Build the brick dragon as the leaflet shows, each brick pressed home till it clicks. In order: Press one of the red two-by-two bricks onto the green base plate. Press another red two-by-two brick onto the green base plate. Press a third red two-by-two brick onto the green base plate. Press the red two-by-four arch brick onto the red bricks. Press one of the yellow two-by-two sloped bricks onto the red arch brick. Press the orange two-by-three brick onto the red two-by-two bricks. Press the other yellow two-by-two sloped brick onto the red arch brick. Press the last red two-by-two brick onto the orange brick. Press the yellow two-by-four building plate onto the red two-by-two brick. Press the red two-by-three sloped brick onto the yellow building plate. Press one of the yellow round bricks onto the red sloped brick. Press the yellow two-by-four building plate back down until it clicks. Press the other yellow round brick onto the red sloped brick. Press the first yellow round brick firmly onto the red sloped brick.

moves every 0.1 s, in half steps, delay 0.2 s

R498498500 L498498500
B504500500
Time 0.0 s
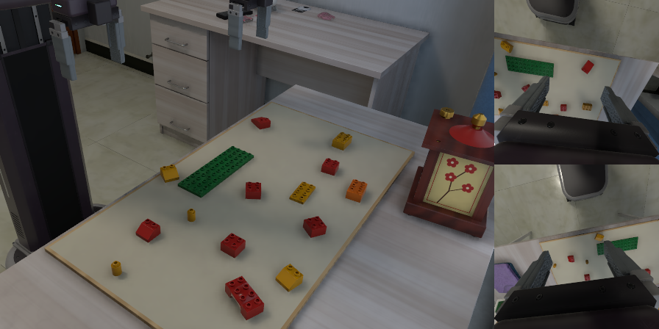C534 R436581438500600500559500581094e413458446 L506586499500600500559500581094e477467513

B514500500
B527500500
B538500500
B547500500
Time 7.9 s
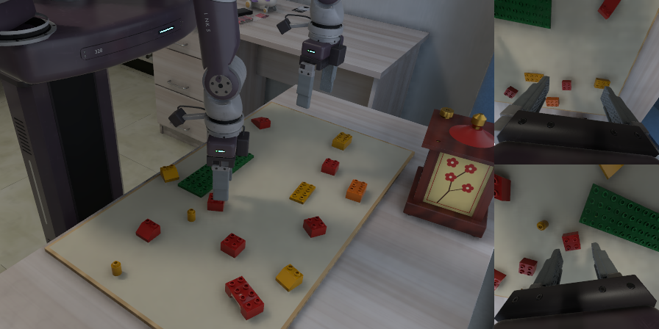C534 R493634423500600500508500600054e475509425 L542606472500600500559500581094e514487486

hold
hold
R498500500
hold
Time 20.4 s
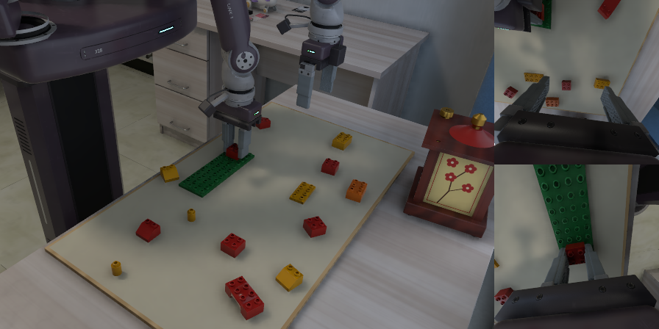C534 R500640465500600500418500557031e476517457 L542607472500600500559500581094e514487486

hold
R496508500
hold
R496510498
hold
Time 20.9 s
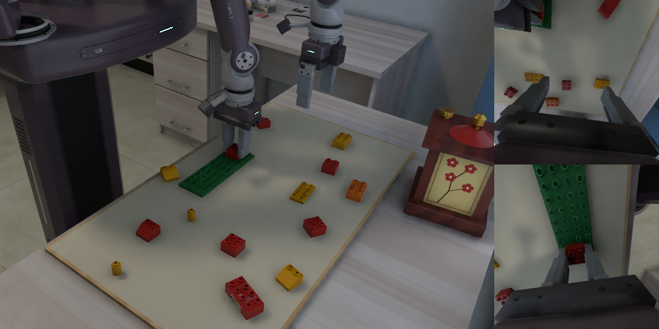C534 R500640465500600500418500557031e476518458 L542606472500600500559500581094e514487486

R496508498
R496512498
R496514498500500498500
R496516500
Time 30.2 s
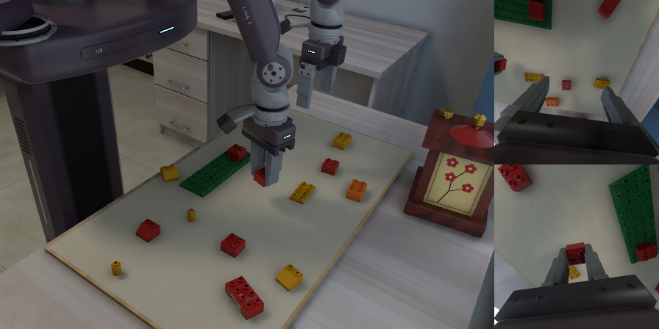C534 R512629431501600500435501576031e477511433 L542607472500600500559500581094e514487486

R441498557502478500500
R443500556502480500500
R448502550500482502500
R456508542500484502500
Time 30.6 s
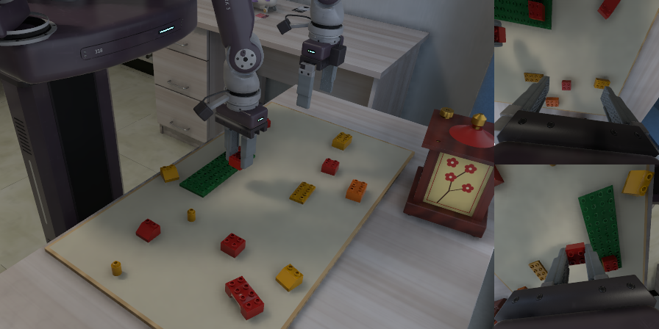C534 R499629444501600500423501564031e474507442 L542607472500600500559500581094e514487486

R464514534502488500500
R477524521502492500500
R488530509
R494526504
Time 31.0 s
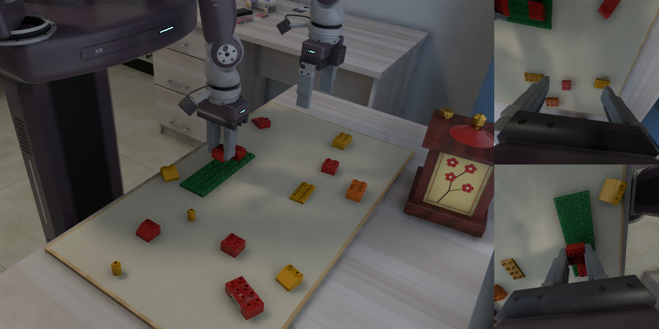C534 R492633451500600500418500557031e473508448 L542607472500600500559500581094e514487486

R496518502
R496510500
R498504498
hold
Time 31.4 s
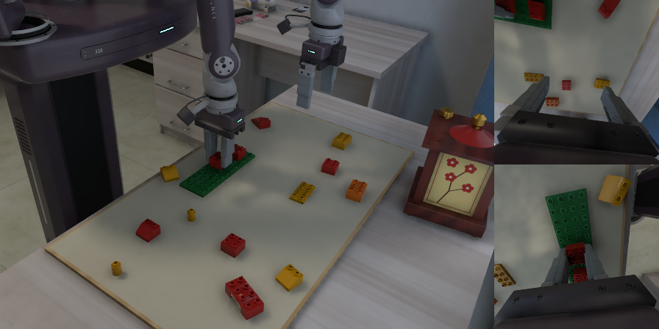C534 R491638452500600500417500557031e474513449 L542607472500600500559500581094e514487486

R498500498
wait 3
R498500502
R500502502
hold
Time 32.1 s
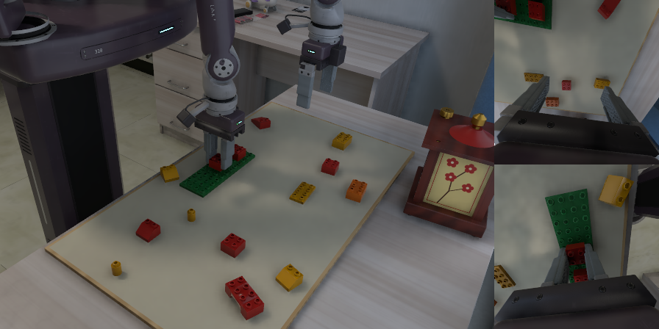C534 R491638452500600500418500557031e474513449 L542607472500600500559500581094e514487486

R498500502
hold
hold
hold
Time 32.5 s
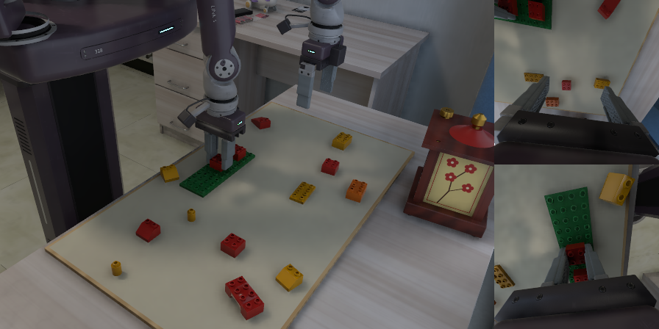C534 R492639452500600500418500557031e475514449 L542607472500600500559500581094e514487486

R498500498
hold
R496500500500502500500
R496500500
R496502500
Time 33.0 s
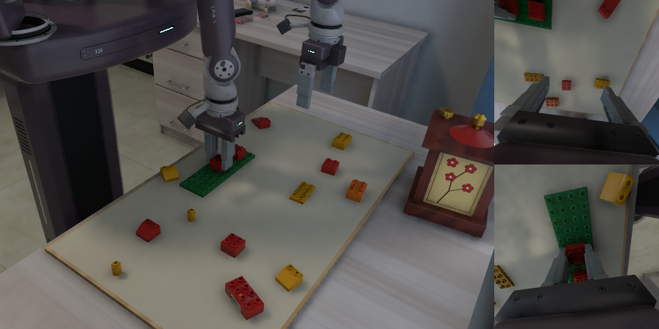C534 R491639452500600500418500557031e475514449 L542607472500600500559500581094e514487486

R498502498
hold
R498502500
hold
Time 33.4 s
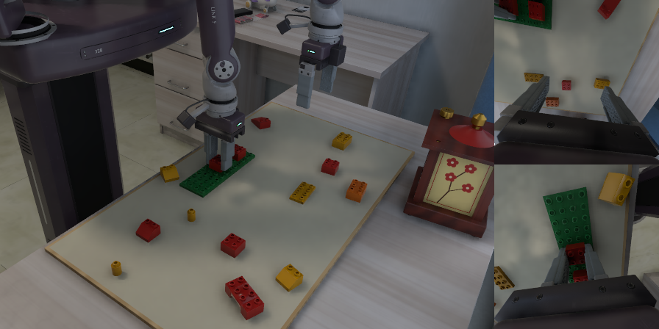C534 R491639452500600500418500557031e475514449 L542607472500600500559500581094e514487486

hold
hold
R498502500
R498504500
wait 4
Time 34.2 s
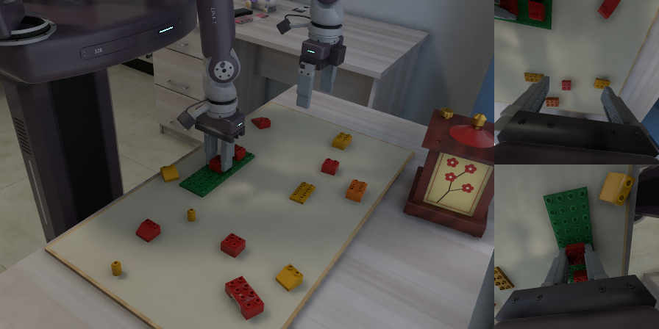C534 R491639452500600500418500557031e475514449 L542607472500600500559500581094e514487486

R496502500
R496504502
R498504502
R500504502
R500502500
R500502498
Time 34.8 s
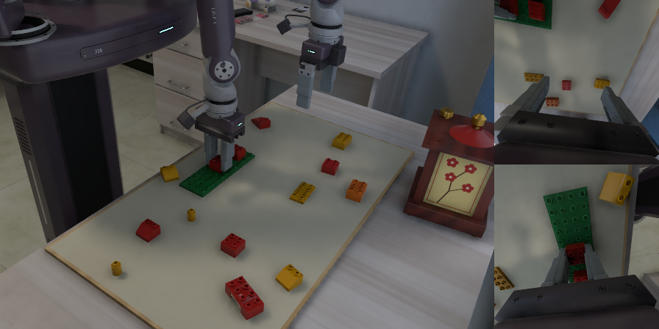C534 R491639452500600500418500557031e475514449 L542607472500600500559500581094e514487486

R500504498
R498504496
hold
R496502496
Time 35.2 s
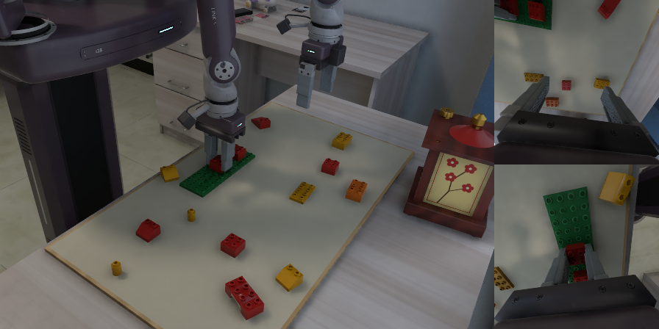C534 R492639452500600500418500557031e475514449 L542607472500600500559500581094e514487486

R494504498
R492504500
R490504502
hold
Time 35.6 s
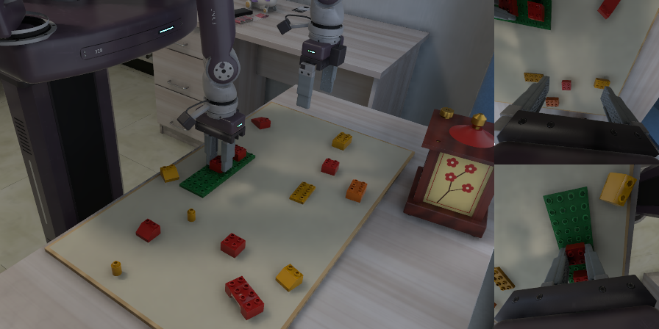C534 R491639452500600500418500557031e475514448 L542607472500600500559500581094e514487486

R492504504
R494504506
R498504504
R502504502
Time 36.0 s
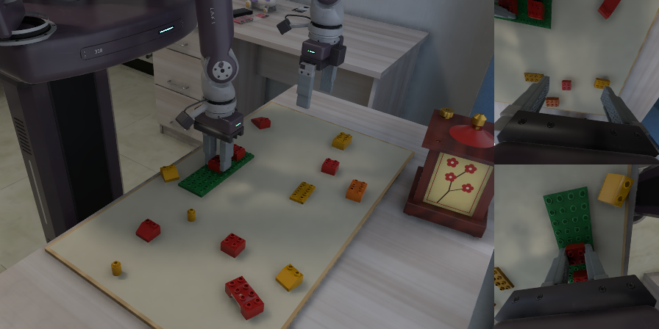C534 R491640452500600500418500557031e475514449 L542607472500600500559500581094e514487486

hold
R504504500
R506504500
R506502498
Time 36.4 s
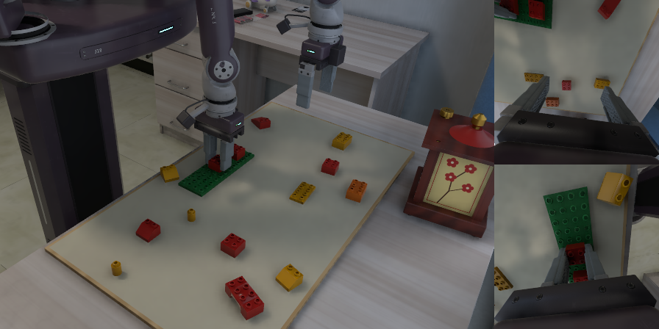C534 R491640453499600500418500557031e475515449 L542606472500600500559500581094e514487486

R506502496
R502504496
R498504496
hold
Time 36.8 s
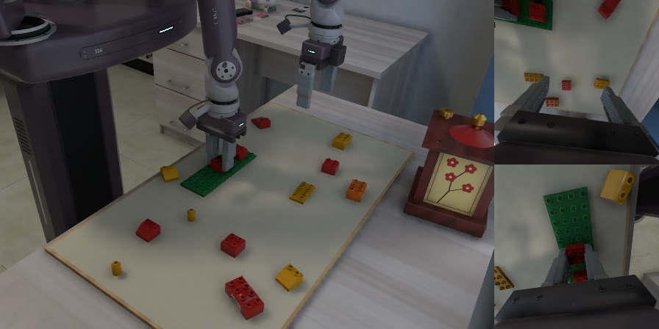C534 R492640452499600500418499557031e475515449 L542607472500600500559500581094e514487486

R496502494
R494502494
R492504496
R490504498
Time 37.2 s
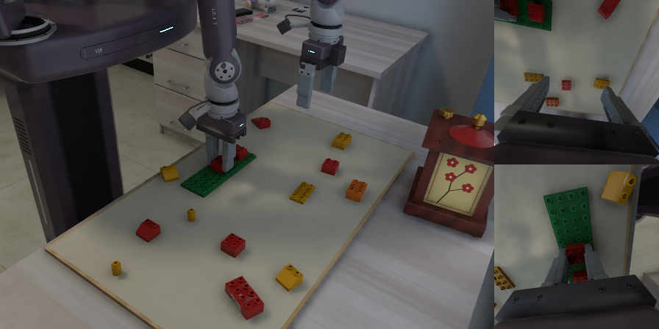C534 R492640451500600500418500557031e475515448 L542607472500600500559500581094e514487486

R490504500
R488504501
hold
R492504502
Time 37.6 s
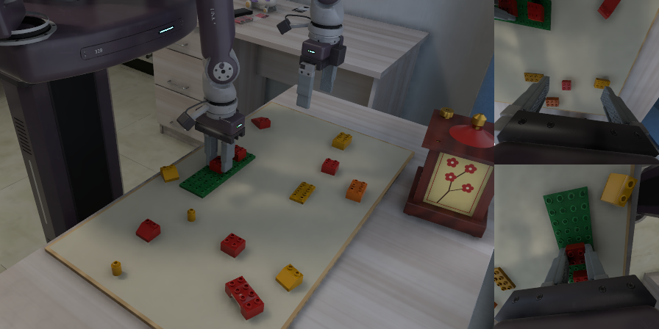C534 R491640451500600500418500557031e475514448 L542607472500600500559500581094e514487486

R494504504
R494504506
R496504504
R500504504
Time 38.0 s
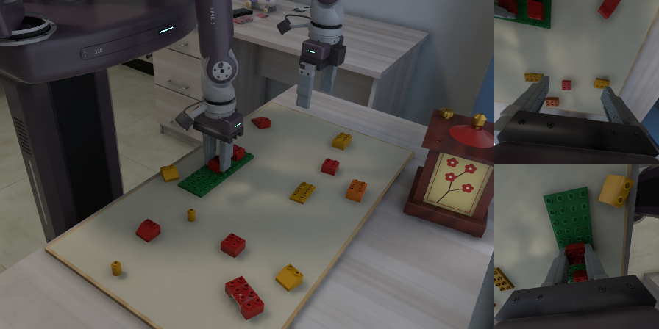C534 R491640452500600500418500557031e475514449 L542607472500600500559500581094e514487486

hold
R502504502
R504504502
R504504502
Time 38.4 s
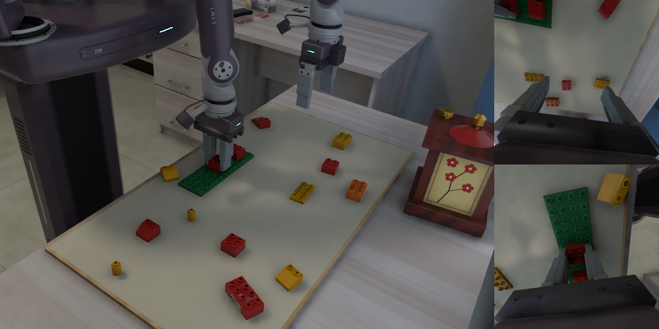C534 R491640452500600500418500557031e475514449 L542606472500600500559500581094e514487486

R504504500
R506504498
R504502496
R500502494
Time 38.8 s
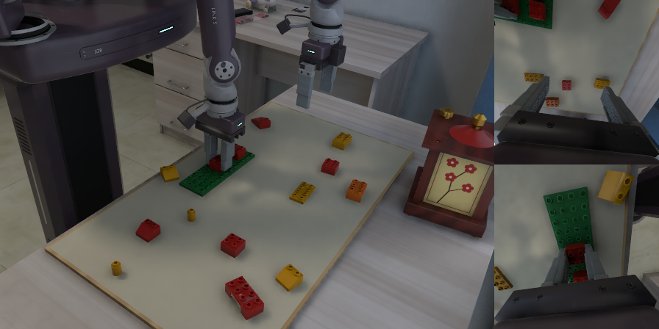C534 R492640453499600500418499557031e475515449 L542606472500600500559500581094e514487486

hold
R496504498
R494504498
R492504498
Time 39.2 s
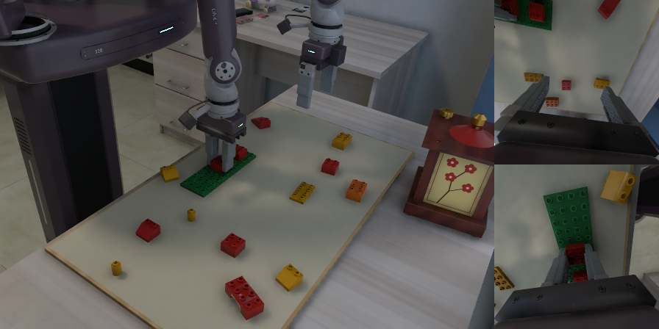C534 R492640452500600500418500557031e475515449 L542606472500600500559500581094e514487486

R490504500500502500500
R492504500500504500500
R492504498500500500500
R492504500500494502500
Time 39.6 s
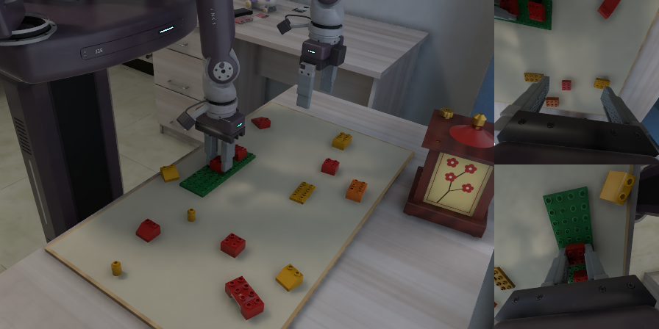C534 R492640452501600500419500558031e475514449 L542607472500600500559500581094e514487486

R494504500500492502500
R496504500500498500500
R496504502500504500500
R498504500498504500500
